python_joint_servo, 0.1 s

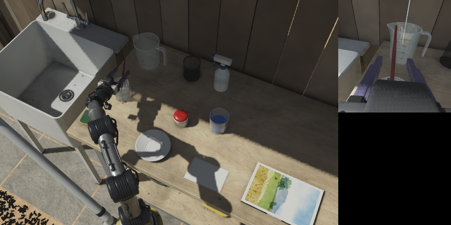R joints -51 10 56 65 -113 45 134, 511 384 138, 96 14 -26, 14 -99 0, 47. Camera -235 -322 1293, 47 30 -83, 48 -88 -5
arm.servo_j([-0.893, 0.180, 0.972, 1.143, -1.964, 0.792, 2.342])
arm.gripper.move(0.047)

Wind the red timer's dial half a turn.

arm.servo_j([-0.919, 0.125, 0.971, 1.189, -1.931, 0.807, 2.319])
arm.gripper.move(0.053)
